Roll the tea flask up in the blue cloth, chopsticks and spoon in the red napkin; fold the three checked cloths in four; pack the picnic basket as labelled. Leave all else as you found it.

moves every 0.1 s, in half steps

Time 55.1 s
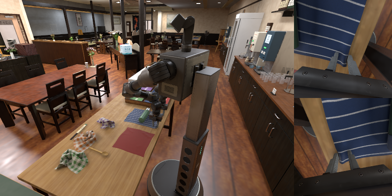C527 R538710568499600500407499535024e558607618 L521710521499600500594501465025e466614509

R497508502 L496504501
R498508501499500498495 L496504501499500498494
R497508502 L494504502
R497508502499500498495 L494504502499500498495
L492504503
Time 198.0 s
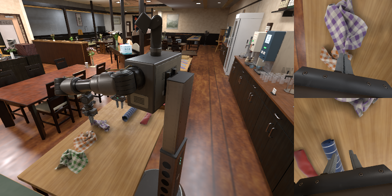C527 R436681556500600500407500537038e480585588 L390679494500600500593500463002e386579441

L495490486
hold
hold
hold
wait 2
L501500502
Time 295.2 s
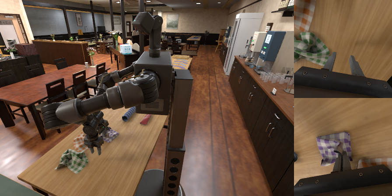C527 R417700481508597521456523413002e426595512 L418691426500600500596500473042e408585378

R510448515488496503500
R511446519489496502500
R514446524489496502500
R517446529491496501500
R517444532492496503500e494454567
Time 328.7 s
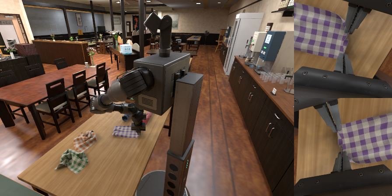C527 R486704508499595470400500503003e508611581 L485704488501596529600500497004e423617455

R524520500 L522518497
R517512500 L515512497
R509506499 L508506497
L502504499
R500502500502500499500
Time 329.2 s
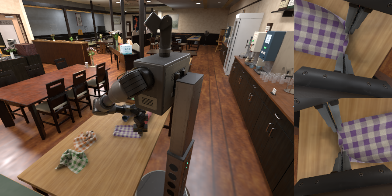C527 R490707508499595470400500503003e511613581 L489707488501596529600500497004e427620455

hold
hold
R500502500500500500515
R501502502500500500509
R503502501
R504502499500500500510
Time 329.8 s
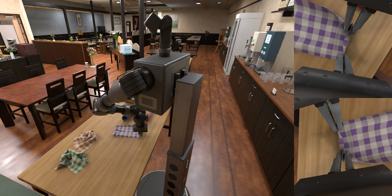C527 R490708508499596471400500503012e511613581 L489707488501596529600500497003e427620455

R506502498
R507502500500500500508
R511500498
R516500499
R521500498
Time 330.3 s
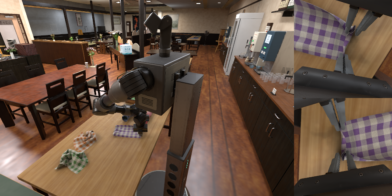C527 R492708508499596471400500503020e512614582 L489707488501596529600500497003e426620455

R523498499500500500506e509498506
R522494500
R516490499500500500505
R509484499
R504476499500500500505
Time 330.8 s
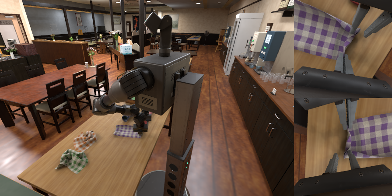C527 R497706508499596471400500503031e514613583 L489707488501596529600500497003e427620455

R494472502
R483470504500500500505
R468470507
R459472511500500500505
R455470511
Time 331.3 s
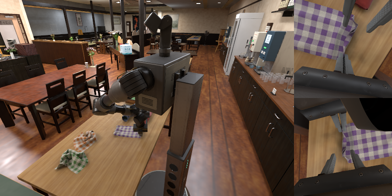C527 R492699509499596471400499503046e510608585 L489707488501596529600500497003e427620455

R457470512
R465474509
R474482508
R486490505
R494496502
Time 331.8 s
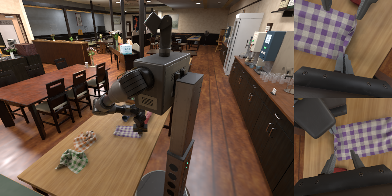C527 R484693511499596471400499503046e506603585 L489707488501596529600500497003e427620455

hold
hold
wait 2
R519510499502500499500
R536520500502502499503e513512501
R545524498503502501500e519518504
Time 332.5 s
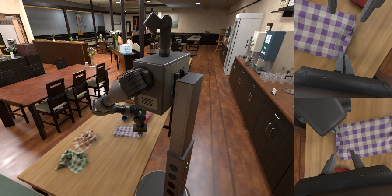C527 R487695511499596471400500503046e507604585 L489707488501596529600500497003e427620455

R544524501503502501500
R546524500504502499496
R543524500
R528522498502502499500
R512518499
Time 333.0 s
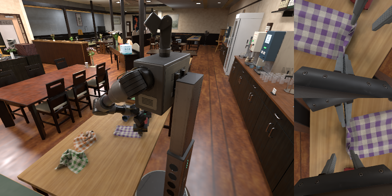C527 R497700511499597474400500505044e513609586 L489707488501596529600500497003e427620455

R502514499
R500514500
R499514498
R500512500
R500512500
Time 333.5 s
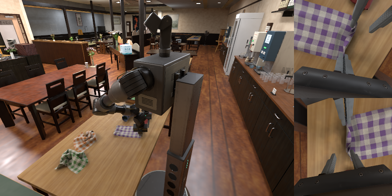C527 R497705511499597474400500505044e514612585 L489707488501596529600500497003e427620455

R501514502
R500516500
R500516500
R500516500
R498514501501500502493
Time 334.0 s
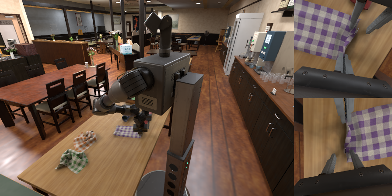C527 R497709511499597474400500505044e515614584 L489707488501596529600500497003e427620455

R496508501
R493502500500500500487
R493502500
R493502500500500500493
R493502500
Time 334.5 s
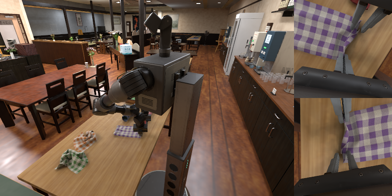C527 R496709512498597474400500505024e515614583 L489707488501596529600500497003e427620455

R493504500500502500494
R493504500
R493504500499500498493
R491504501
R491504501500500500497
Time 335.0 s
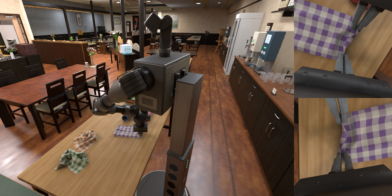C527 R494709512499596474400500505010e514614583 L489707488501596529600500497003e427620455

R490504500
R491504501
R493504500500500500497
hold
R498504501500500500504
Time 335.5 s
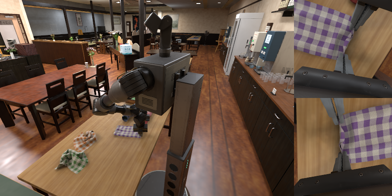C527 R493709511498597474400500505002e513614582 L489707488501596529600500497003e427620455

hold
R500504500500500500495
hold
hold
hold
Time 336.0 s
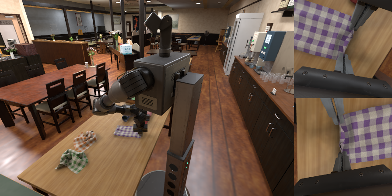C527 R493709512498596474400499505002e513614583 L489707488501596529600500497003e427620455

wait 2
R497498499 L500496500
R496490501 L500490500500502500500
R493480500 L498484501
R494472502 L496482501500502500500
R493466500e482474505 L493478500500504500500e492482510
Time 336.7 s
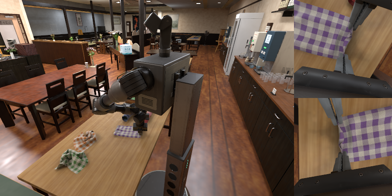C527 R491706512498597474400499505002e512612583 L488704488502596529600500496003e426619456

R491462501 L488474501e489478512
R487460502 L487468502e488476511
R484460501 L482464502e487474509
R478460500 L478464503e483470507
R471462503502500499500 L472464502
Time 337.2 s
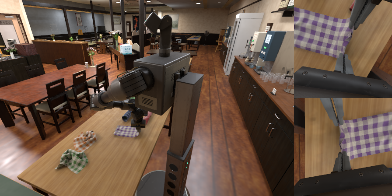C527 R488696512498597474400499505002e507604585 L484696489502596529600500495003e422612458

R462462501501500497500 L466464504
R456460503 L462464504
R452466504501500497500 L456468503501500497500
R449472503501500497500 L455472504499500496500
R448476502499500496500 L451476507499500496500
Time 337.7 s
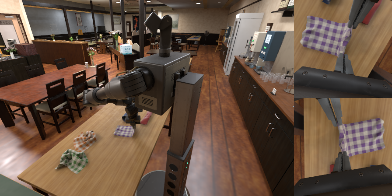C527 R477687513500597474400502505002e499596583 L474687489504596529600498495003e413603454

R446478503498500494500 L448480506499500496500
R445484504498500494500 L447486507500500493500e457470452
R443490505499500496500 L446492505500500493500e461472449
R442494503501500494500 L444496507501500494500e467480448
R440500504501500494500 L443500505501500494500
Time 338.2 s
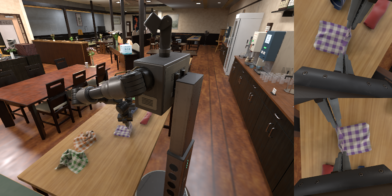C527 R462683514505596474400507505002e491591578 L461684491508595529600493495003e403596442

R442506503501500494500 L445506504501500494500
R445510504499500496500 L448510502498500494500
R447516504499500496500 L451516502498500494500
R451522507499500496500 L455520504501500494500
R456528506499500496500 L456524503501500494500
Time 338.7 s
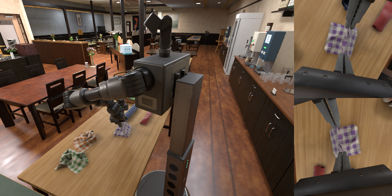C527 R449686514510596473401511505002e483591568 L448687492513595528599488495003e399595430

R457530505499500496500 L460526501499500496500
R462532501501500494500 L466528499499500496500
R468534500501500494500 L471532500499500496500e502508489
R475536502 L477534501501500494500e503510493
R479538505501500497500 L481536501501500494500e507514496
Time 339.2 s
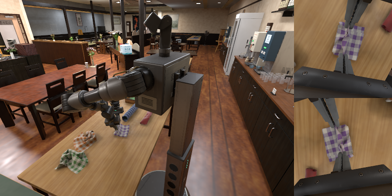C527 R439695515515595473402517505002e476595554 L439695492518594528598483494003e399597426

R485542503501500494500 L486538500499500496500e508520497
R487540502501500494500 L487536502499500496500
R491534501 L491530501499500496500
R494524502501500497500 L494520502
L498510501
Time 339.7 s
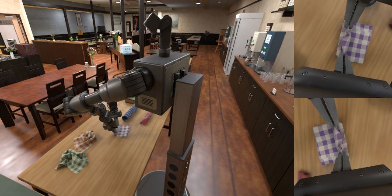C527 R436704516518595473402520505002e474601539 L436703492521594528598479494003e401602426

hold
hold
R500500500
hold
hold
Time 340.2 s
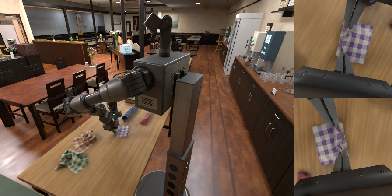C527 R436704516519595473402521505002e473602538 L436704492521594528598480494003e401602426

R506494501 L506494498
R512484499 L511486498
R517474500499500503500 L518476498
R522468497 L523470499499500503500
R525464498499500503500 L523466499
